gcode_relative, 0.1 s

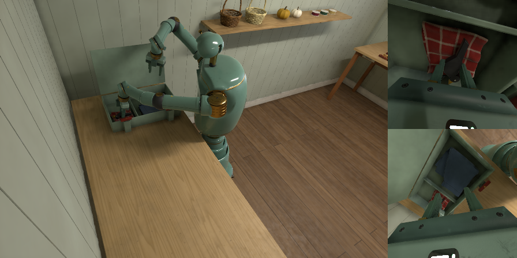R 424 -116 317, 7 -16 -98, -96 27 -11, 55. L 643 -14 51, 18 2 -98, -37 93 -5, 35. Base. Camera 349 1172 1103, -12 -70 -70, -99 7 10

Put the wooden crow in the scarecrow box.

T2 G91 G1 X-0.1 Y0.2 Z-3.7 A0.0 B0.0 C0.0 S19.9
